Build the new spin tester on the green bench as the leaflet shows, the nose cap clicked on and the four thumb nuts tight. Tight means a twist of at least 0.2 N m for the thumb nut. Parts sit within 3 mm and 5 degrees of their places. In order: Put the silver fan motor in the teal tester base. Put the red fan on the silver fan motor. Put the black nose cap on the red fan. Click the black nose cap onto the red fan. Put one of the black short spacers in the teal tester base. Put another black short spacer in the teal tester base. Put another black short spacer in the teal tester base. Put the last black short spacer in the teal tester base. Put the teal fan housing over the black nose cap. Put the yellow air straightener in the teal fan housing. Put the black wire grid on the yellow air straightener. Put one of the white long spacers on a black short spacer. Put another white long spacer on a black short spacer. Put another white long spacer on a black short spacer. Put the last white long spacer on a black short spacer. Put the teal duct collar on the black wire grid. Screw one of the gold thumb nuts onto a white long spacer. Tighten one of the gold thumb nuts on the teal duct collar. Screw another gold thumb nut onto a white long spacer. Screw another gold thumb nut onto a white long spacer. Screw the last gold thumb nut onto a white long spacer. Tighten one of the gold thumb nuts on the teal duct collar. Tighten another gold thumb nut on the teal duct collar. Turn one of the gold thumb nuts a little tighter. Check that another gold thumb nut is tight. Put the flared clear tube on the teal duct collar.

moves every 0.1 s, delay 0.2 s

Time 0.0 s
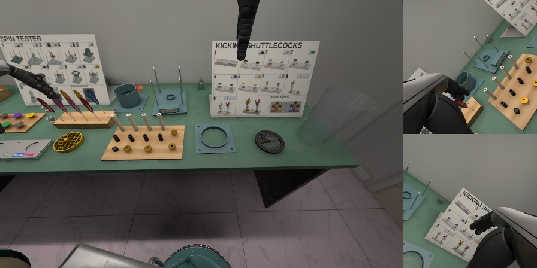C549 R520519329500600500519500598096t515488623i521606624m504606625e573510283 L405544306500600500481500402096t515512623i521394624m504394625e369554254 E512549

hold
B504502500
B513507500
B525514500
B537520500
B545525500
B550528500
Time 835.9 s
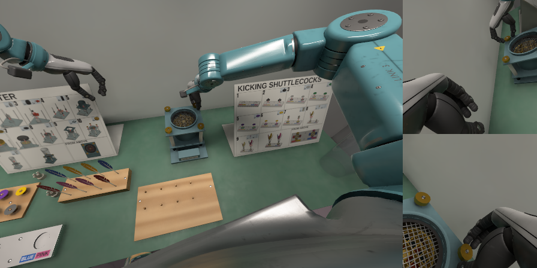C553 R493593362500600501463499593030t511524624i520568625m503571625e571524323 L410568344500600500444500417019t515470625i521436626m504436625e391548261 E481553

hold
hold
hold
R500493500500496500500
R500487500500492500500
R500484500500487500500
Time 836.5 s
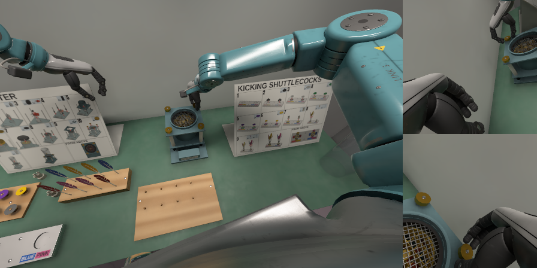C553 R493593361500600501462500592029t515525624i521569625m504569625e571524323 L410568344500600500444500417019t515470625i521436626m504436625e391548261 E481553

R500486500500483500500
R499491499500482500500
R497496497500482500500
R496499495500481500500e504499499
R496500494500481500500
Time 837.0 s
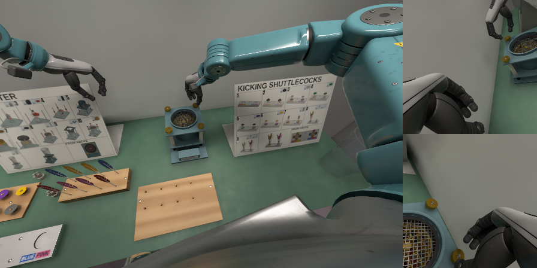C553 R492586361500600501439500579029t515525624i521569625m504569625e576522322 L410568344500600500444500417019t515470625i521436626m504436625e391548261 E481553

R496500493500482500500
R495500492499482500500
R495501491499481500500
R494501491500481500500
R494501490500481500500
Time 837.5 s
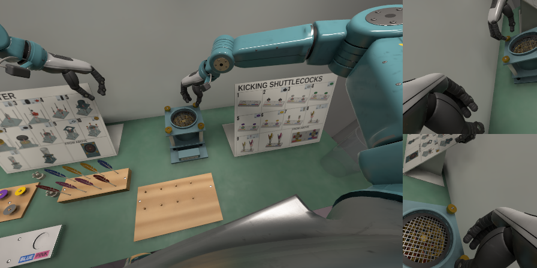C553 R490585357500600500416500554029t515525624i521569625m504569625e578522321 L410567344500600500444500417019t515470625i521436626m504436625e391548261 E481553

R493500489500481500500e496504501
R493500488500481500500
R492500488500481500500
R492501488500482500500
R492500489500482500500
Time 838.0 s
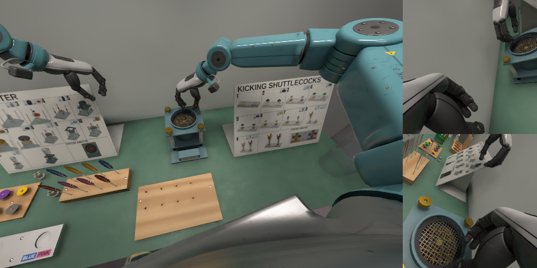C553 R486587352500600501402500522029t515525624i521569625m504569625e576526323 L410569345500600500444500417019t515470625i521436626m504436625e391548262 E481553

R492500487500481500500
R492500487500481500500
R492501488500481499500
R492501488500482499500
R491500487500482500500e485503503
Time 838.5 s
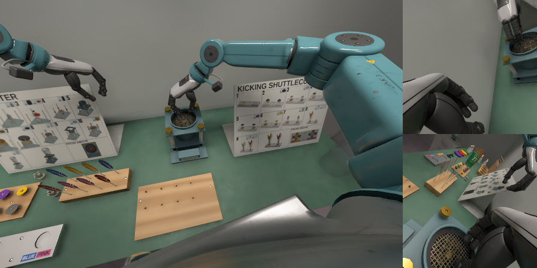C553 R482587345500600501401500488029t515525624i521569625m504569625e572531324 L410569345500600500444500417019t515470625i521436626m504436625e391548261 E481553

R491500487499481500500
R492500488499481500500
R492500487500482500500
R492500487500482500500
R492500488500481500500
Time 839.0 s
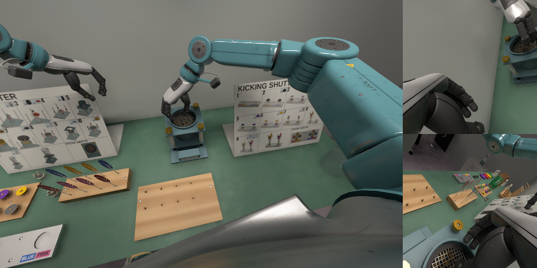C553 R478587338500600500411500455029t515525624i521569625m504569625e564534325 L410568345500600500444500417019t515470625i521436626m504436625e391548261 E481553

R492500489500481500500
R493500490500482500500
R494500490500482499500e479499499
R494500490500482499500
R494500491500482500500
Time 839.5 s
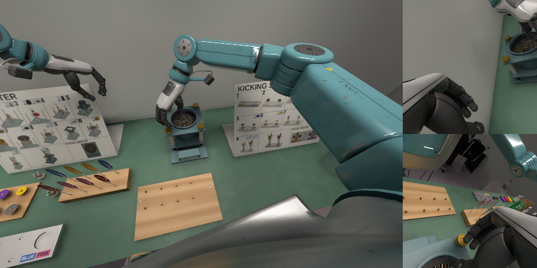C553 R474587332500600500431500428029t515525624i521569625m504569625e554537325 L410568345500600500444500417019t515470625i521436626m504436625e391548261 E481553

R494501492500481500500
R495501493500481500500
R495500493500482500500
R496500494500482500500
R497501495500481499500e477496494
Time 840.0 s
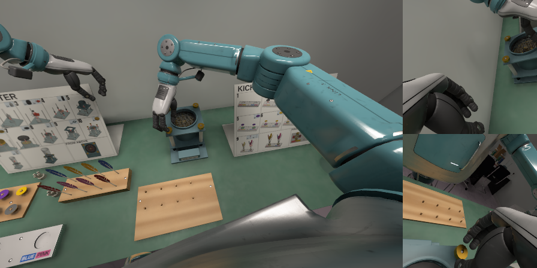C553 R471587328500600500460500409029t515525624i521569625m504569625e543537324 L410568345500600500444500417019t515470625i521436626m504436625e391548261 E481553

R498505497500481499500
R499508500501482500500
R500510500500482500500
R500509500500482500500
R500508500500485500500
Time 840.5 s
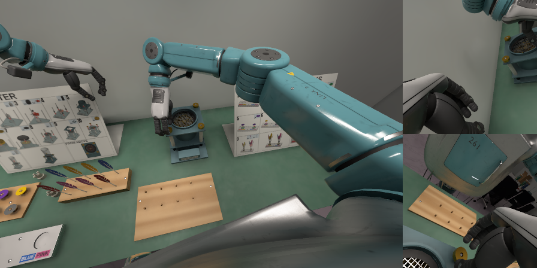C553 R470589326500600500492500400029t515525624i521569625m504569625e531537320 L410568344500600500444500417019t515470625i521436626m504436625e391548261 E481553

R500505500501489499500
R500503500
R500501500
R500500500500500500500
R500500500
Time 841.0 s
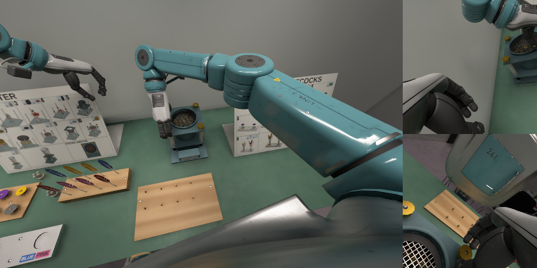C553 R470592326500600500512500401029t515525624i521569625m504569625e524539317 L410568344500600500444500417019t515470625i521436626m504436625e391548261 E481553

hold
Rt500504500i500496500m500495500
hold
Ri500496500m500495500
Rt500498500i500496500m500495500
Ri500496500m500495500
Ri500496500m500494500
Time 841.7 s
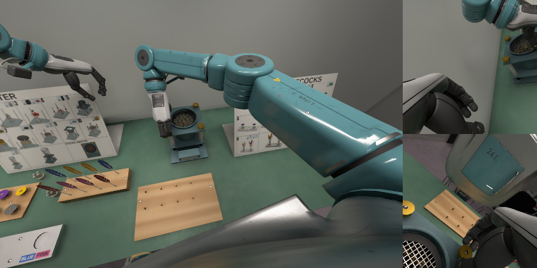C553 R470592326500600500512500401022t515527624i521565625m504564625e524539317 L410568344500600500444500417019t515470625i521436626m504436625e391548261 E481553

Rt501502500i500499500m500499499
Rt501507499i500498499m500498498
Rt501511498i500495498m501497498
Rt501511497i500494498
Ri499493498m500495498
Rt501510498
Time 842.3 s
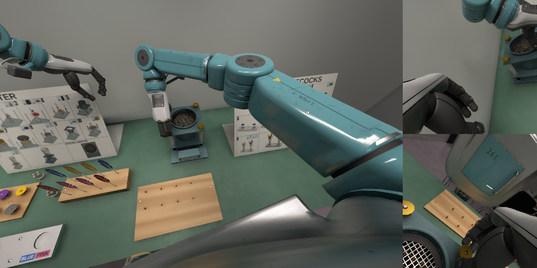C553 R470592326500600500512500401019t515528624i521562625m504561625e524539317 L410568344500600500444500417019t515470625i521436626m504436625e391548261 E481553

R501500500500504500500
R500500500500508500500
R500500500500513500500
R500500500500518500500
R501500500500523501500e527499510
R501500500500527501500t501511497i500493498
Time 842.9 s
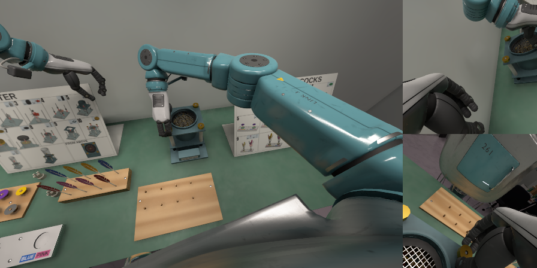C553 R470592326501600501502501400018t515528624i521562625m503560625e527539319 L410568344500600500444500417019t515470625i521436626m504436625e391548261 E481553

R501500500500529500500t501512497i500492498m501495498
R500500500499529500500t502514496i500491497m501494498
R500500500500529500500t503515496e532497507
R500500500500529501500
R501500500500529501500
